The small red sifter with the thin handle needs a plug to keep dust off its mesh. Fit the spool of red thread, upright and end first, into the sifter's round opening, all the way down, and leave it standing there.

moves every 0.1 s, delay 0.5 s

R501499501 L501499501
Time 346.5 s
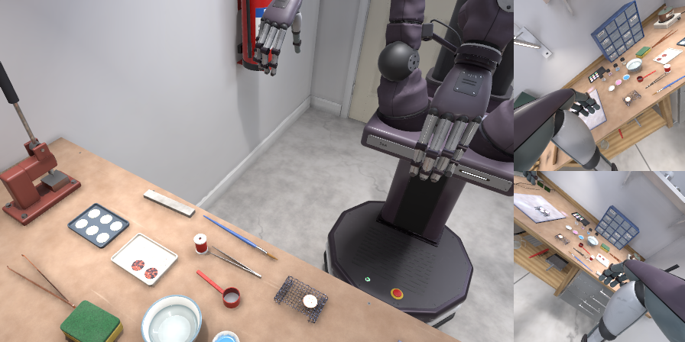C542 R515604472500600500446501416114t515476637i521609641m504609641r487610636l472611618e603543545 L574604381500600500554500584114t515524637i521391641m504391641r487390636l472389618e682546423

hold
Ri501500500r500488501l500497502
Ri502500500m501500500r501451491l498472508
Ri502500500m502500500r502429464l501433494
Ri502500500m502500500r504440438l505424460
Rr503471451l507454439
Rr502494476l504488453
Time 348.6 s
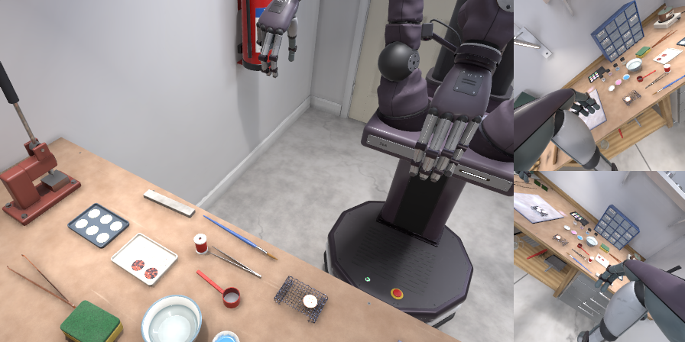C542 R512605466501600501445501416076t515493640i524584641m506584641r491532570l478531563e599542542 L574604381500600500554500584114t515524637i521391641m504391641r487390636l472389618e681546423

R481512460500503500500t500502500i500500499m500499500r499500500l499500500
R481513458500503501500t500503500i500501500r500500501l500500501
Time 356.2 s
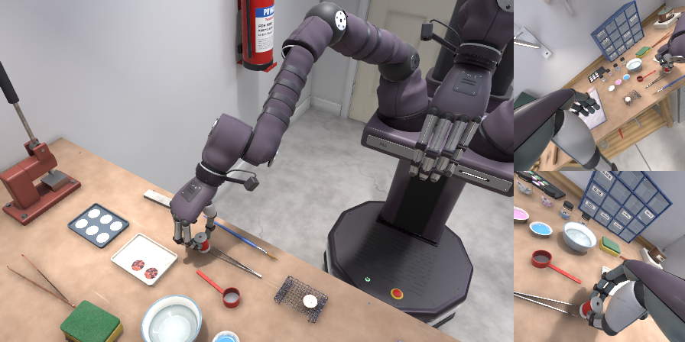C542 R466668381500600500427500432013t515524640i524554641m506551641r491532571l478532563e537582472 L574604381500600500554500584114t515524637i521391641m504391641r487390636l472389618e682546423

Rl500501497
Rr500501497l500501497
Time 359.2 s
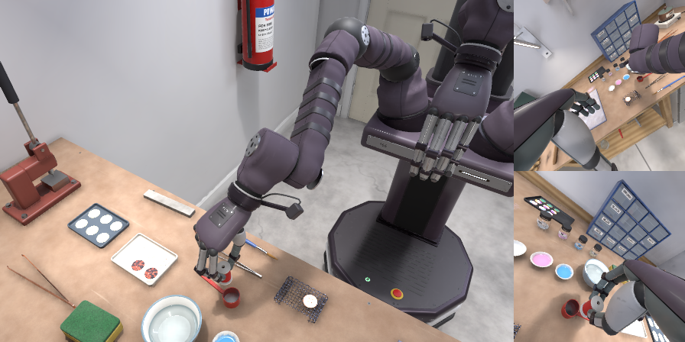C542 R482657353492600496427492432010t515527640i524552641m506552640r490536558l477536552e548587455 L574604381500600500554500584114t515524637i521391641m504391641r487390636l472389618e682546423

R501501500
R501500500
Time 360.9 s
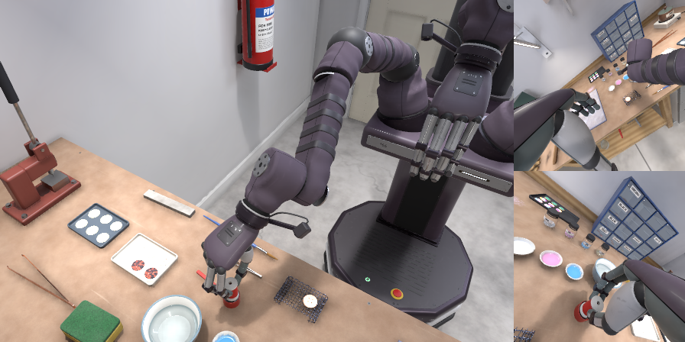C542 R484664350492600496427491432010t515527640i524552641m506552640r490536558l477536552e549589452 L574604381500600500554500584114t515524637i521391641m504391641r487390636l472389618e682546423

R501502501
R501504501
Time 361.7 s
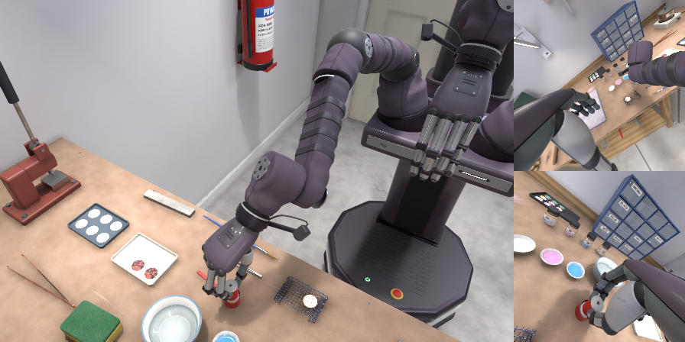C542 R484666350492600496427491432010t515527640i524552641m506552640r490536558l477536552e549590452 L574604381500600500554500584114t515524637i521391641m504391641r487390636l472389618e682546423

R502502501
R501502501
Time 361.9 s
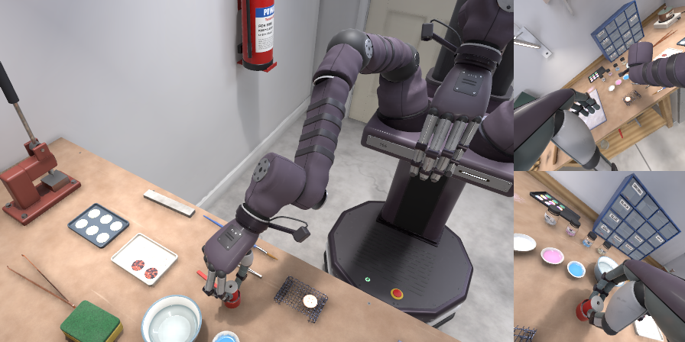C542 R484667350492600496427491432010t515527640i524552641m506552640r490536558l477536552e549590452 L574604381500600500554500584114t515524637i521391641m504391641r487390636l472389618e682546423

hold
R501502501
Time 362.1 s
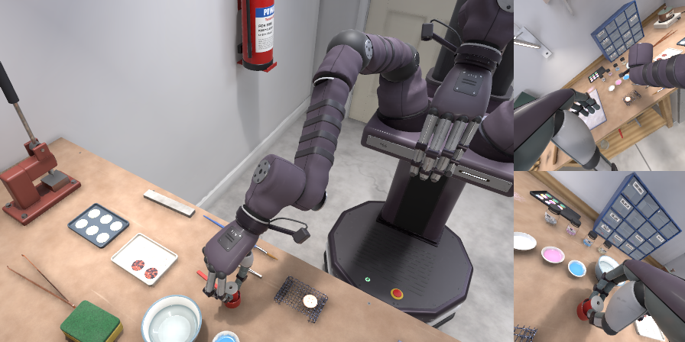C542 R484668350492600496427491432010t515527640i524552641m506552640r490536558l477536552e549590452 L574604381500600500554500584114t515524637i521391641m504391641r487390636l472389618e682546423

hold
hold
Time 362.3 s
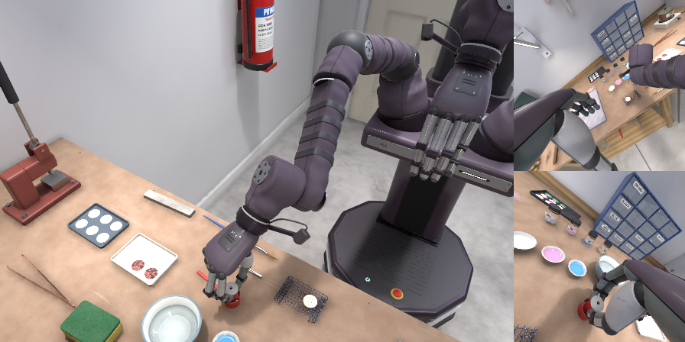C542 R484668350492600496427491432010t515527640i524552640m506552640r490536558l477536552e549590452 L574604381500600500554500584114t515524637i521391641m504391641r487390636l472389618e682546423

Rt502514496i498491496m500495498l500500501
R501503502t502519494i497489495m500493497
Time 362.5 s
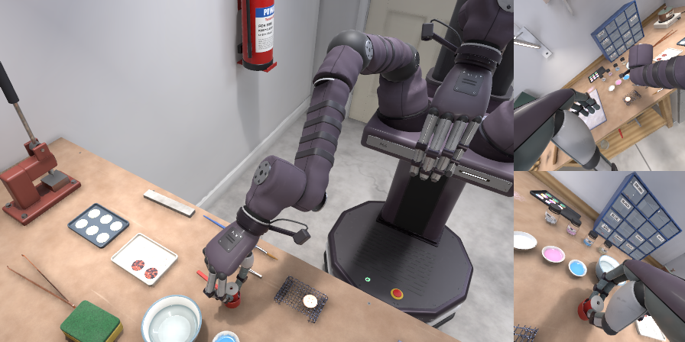C542 R484668350492600496427491432009t515527640i524552640m506552640r490536558l477536552e549590452 L574604381500600500554500584114t515524637i521391641m504391641r487390636l472389618e682546423

hold
R501504501i497488495l500500499
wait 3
R501501501
R501499501
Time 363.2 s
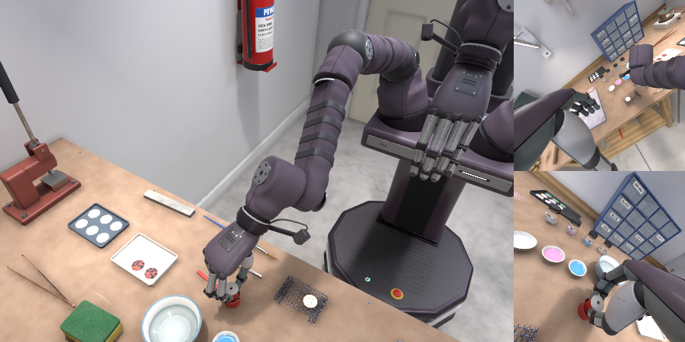C542 R484668350492600496427491432008t515529639i523552640m507551640r490536558l477536553e549590452 L574604381500600500554500584114t515524637i521391641m504391641r487390636l472389618e682546423

R501498501
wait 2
Rt502514496i498491496m499494497
Rt501505499i499497499m500498499
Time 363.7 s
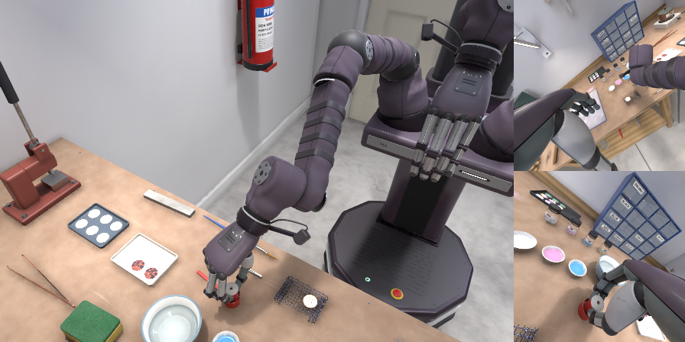C542 R484668350492600496427491432008t515528639i523552640m507551640r490536558l477536552e549591451 L574604381500600500554500584114t515524637i521391641m504391641r487390636l472389618e682546423

Rt500499500i500501500m500501500
Rt500497500i500503500m501504500
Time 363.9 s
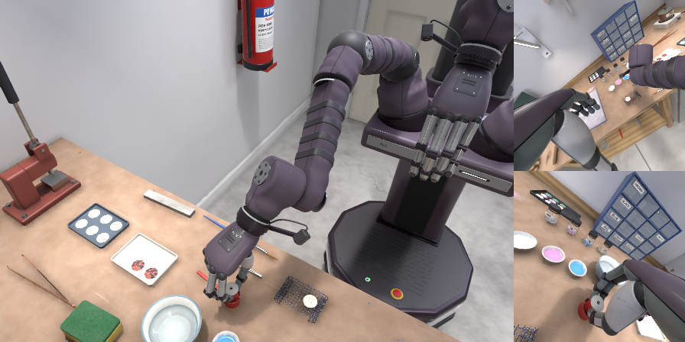C542 R484668350492600496427491432008t515528639i524552640m507551640r490536558l477536552e549591452 L574604381500600500554500584114t515524637i521391641m504391641r487390636l472389618e682546423

Rt500495500i500505500m500505500
Rt500483500i501517500m500518500r500498505l501498505
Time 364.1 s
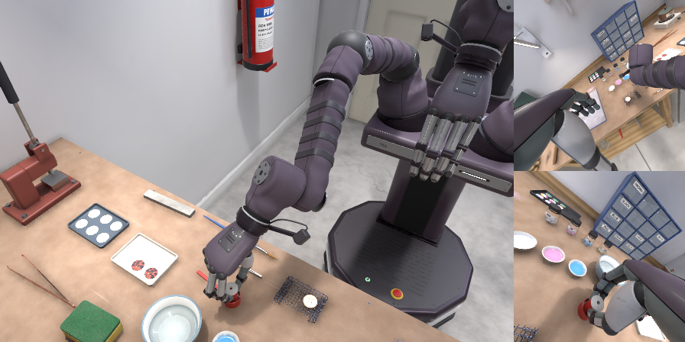C542 R484668350492600496427491432008t515528639i524552640m507551640r490536558l477536552e549590452 L574604381500600500554500584114t515524637i521391641m504391641r487390636l472389618e682546423

Rt500485500i500517500m500518500r500498506l500498505
Rt500491500m500513500r500498506l500499507
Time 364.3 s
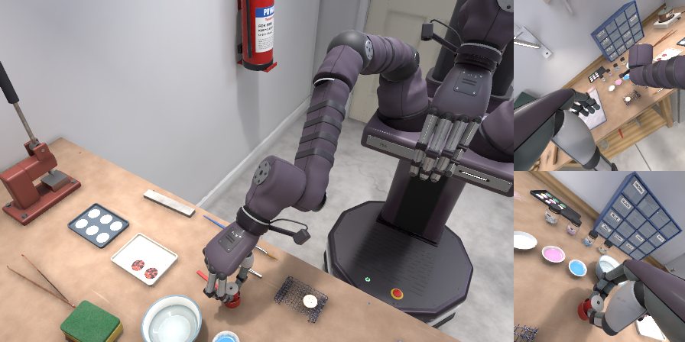C542 R484668350492600496427491432009t515528639i524552640m506551640r490536558l477536552e549590452 L574604381500600500554500584114t515524637i521391641m504391641r487390636l472389618e682546423

Rr501499506l500499506
Rr501498506l500498505
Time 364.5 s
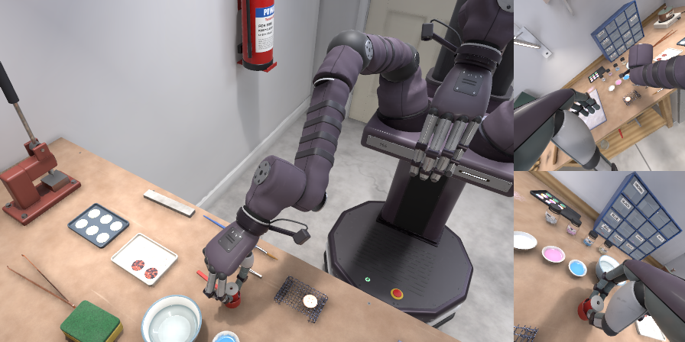C542 R484668350492600496427491432012t515526639i524554641m507553640r490536558l477536552e549590452 L574604381500600500554500584114t515524637i521391641m504391641r487390636l472389618e682546423

hold
hold
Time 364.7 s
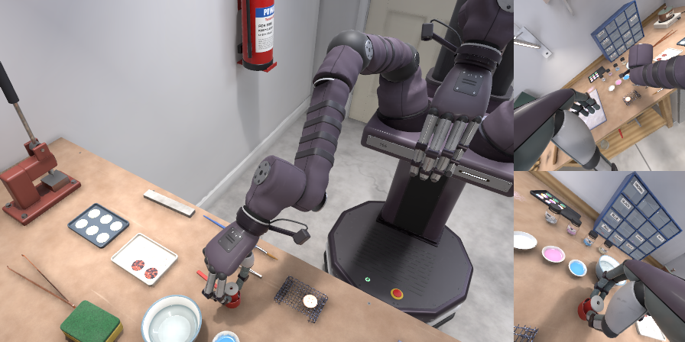C542 R484668350492600496427491432024t515521640i524560641m507559640r490536559l477535553e549590452 L574604381500600500554500584114t515524637i521391641m504391641r487390636l472389618e682546423

Rr500500501l500500501
hold
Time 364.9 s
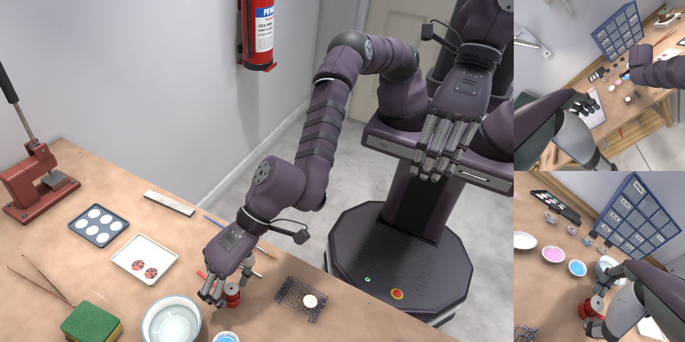C542 R484668350492600496427491432045t515511639i524571641m507572640r490534564l477534557e549590452 L574604381500600500554500584114t515524637i521391641m504391641r487390636l472389618e682546423

hold
R501497501
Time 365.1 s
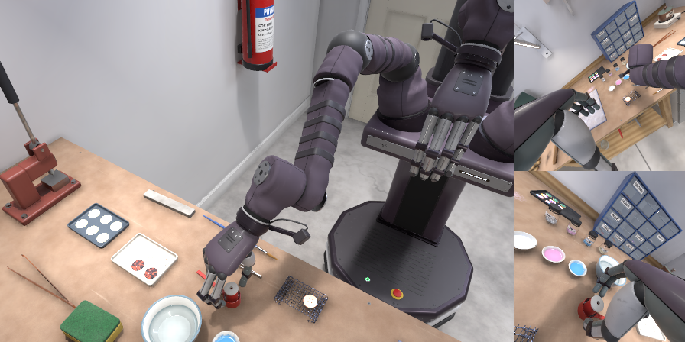C542 R484668350492600496427491432045t515512640i524572641m507572640r491533568l478533561e549590452 L574604381500600500554500584114t515524637i521391641m504391641r487390636l472389618e682546423

R500494501
R501488501
R501483502
R502478503
R502473503
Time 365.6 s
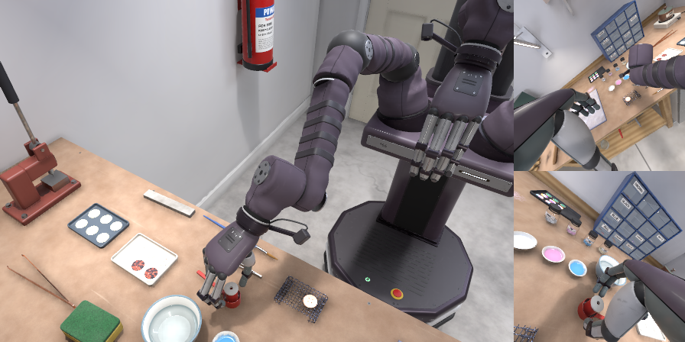C542 R484668350492600496427491432045t515512639i524572641m507572640r491532570l477532563e549590452 L574604381500600500554500584114t515524637i521391641m504391641r487390636l472389618e682546423

R501469505
R501466507e498488509
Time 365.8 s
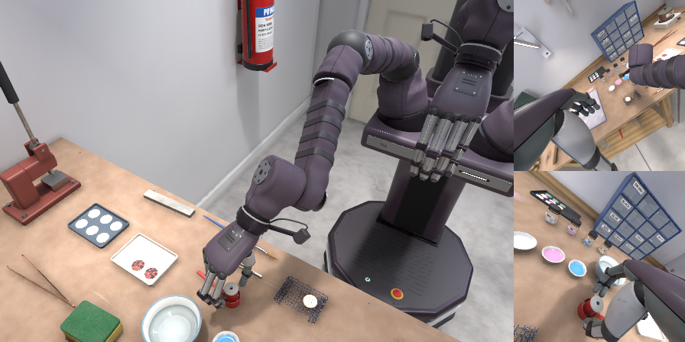C542 R484667350492600496427491432045t515512640i524572641m507572640r491532570l477532563e549590452 L574604381500600500554500584114t515524637i521391641m504391641r487390636l472389618e682546423

R501465510e498485512
R502464514e499481515
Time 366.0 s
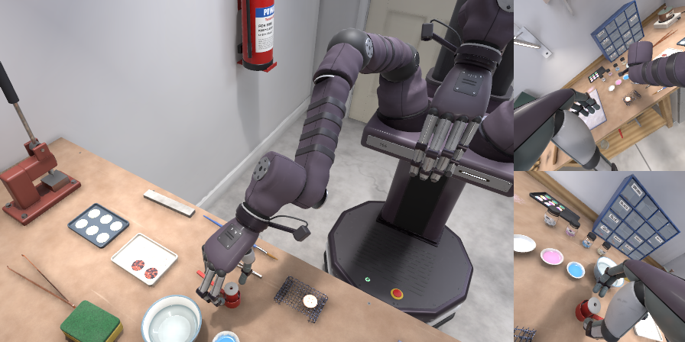C542 R484665350492600496427491432045t515512640i524572641m507572640r491532570l477532563e549589452 L574604381500600500554500584114t515524637i521391641m504391641r487390636l472389618e682546423

R502467519e500478518
R503469524e501475522
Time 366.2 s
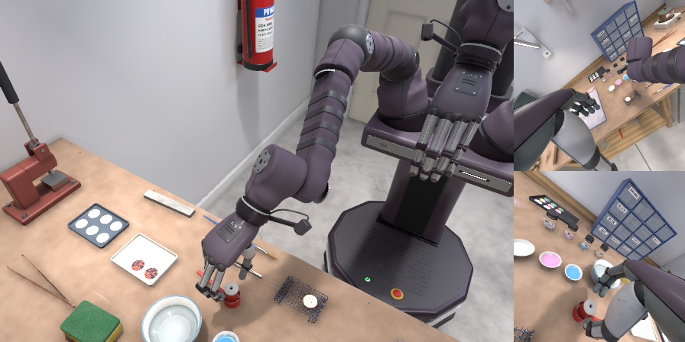C542 R484659350492600496427491432045t515512640i524572641m507572640r491532570l477532563e550586454 L574604381500600500554500584114t515524637i521391641m504391641r487390636l472389618e682546423

R504474528e502473525
R505476531e503472528
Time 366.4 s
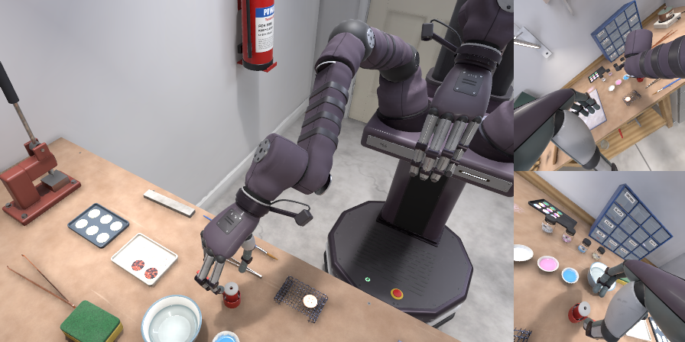C542 R484655351492600496427491432045t515512640i524572641m507572640r491532570l477532563e550585455 L574604381500600500554500584114t515524637i521391641m504391641r487390636l472389618e682546423

R506480532e503473528
R506482532e504476528
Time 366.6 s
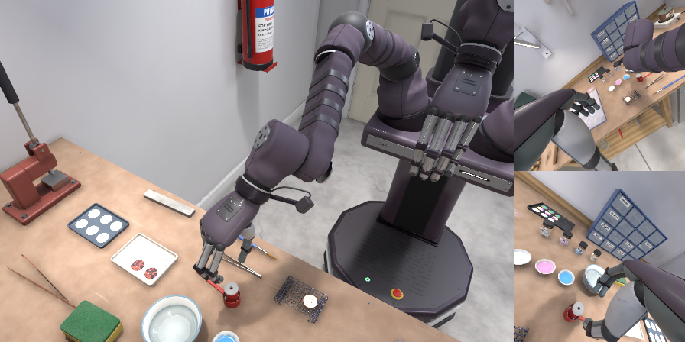C542 R484649353492600496427491432045t515512640i524572641m507572640r491532570l477532563e549581457 L574604381500600500554500584114t515524637i521391641m504391641r487390636l472389618e682545423

R506486530e504479526
R505488528
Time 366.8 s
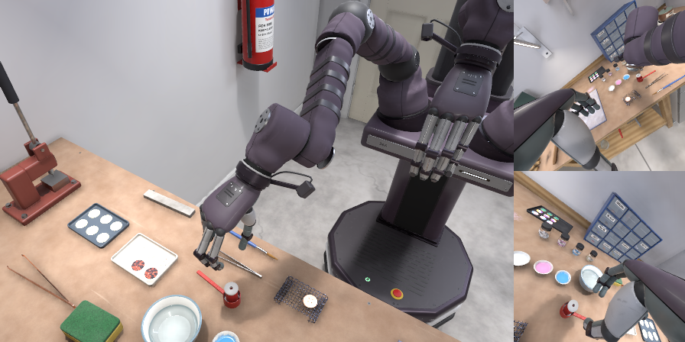C542 R485644357492600496427491432045t515512640i524572641m507572640r491532570l477532563e550577461 L574604381500600500554500584114t515524637i521391641m504391641r487390636l472389618e682546423

R504491525
R503493521
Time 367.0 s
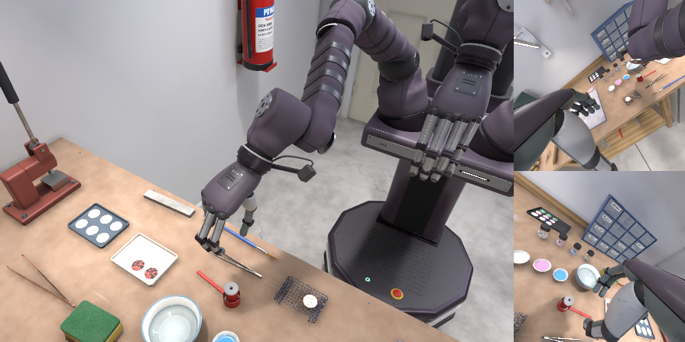C542 R485640362492600496427491432045t515512640i524572641m507572640r491532570l477532563e550571466 L574604381500600500554500584114t515524637i521391641m504391641r487390636l472389618e682546423

R503495516
R502496511
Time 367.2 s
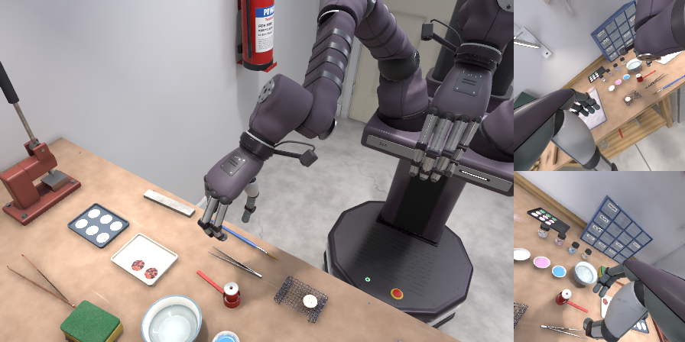C542 R486637368492600496427491432045t515512640i524572641m507572640r491532570l477532563e551567472 L574604381500600500554500584114t515524637i521391641m504391641r487390636l472389618e682545423

hold
R501498503
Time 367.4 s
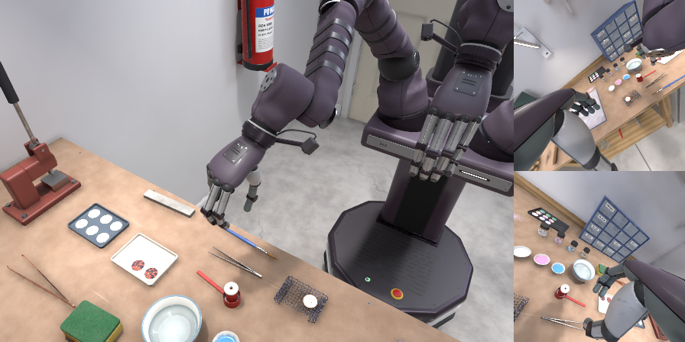C542 R487634372492600496427491432045t515512640i524572641m507572640r491532570l477532563e552563476 L574604381500600500554500584114t515524637i521391641m504391641r487390636l472389618e682546423

hold
hold
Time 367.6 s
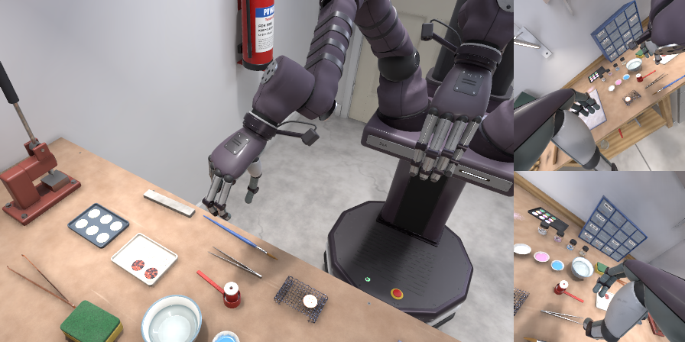C542 R488633377492600496427491432045t515512640i524572641m507572640r491532570l477532563e553560481 L574604381500600500554500584114t515524637i521391641m504391641r487390636l472389618e682546423

hold
hold
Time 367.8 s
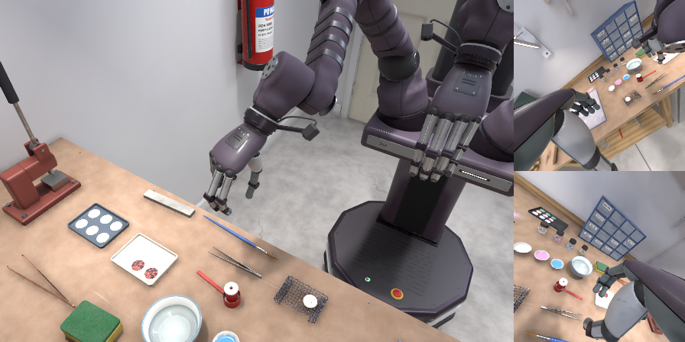C542 R488633378492600496427491432045t515512640i524572641m507572640r491532570l477532563e553559481 L574604381500600500554500584114t515524637i521391641m504391641r487390636l472389618e682546423

hold
hold
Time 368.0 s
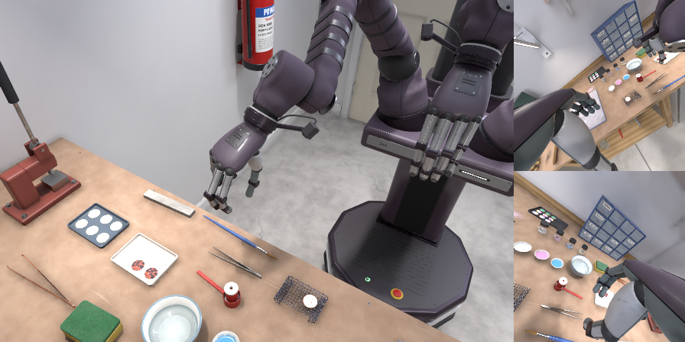C542 R488633379492600496427491432045t515512640i524572641m507572640r491532570l477532563e553559482 L574604381500600500554500584114t515524637i521391641m504391641r487390636l472389618e682546423

hold
hold
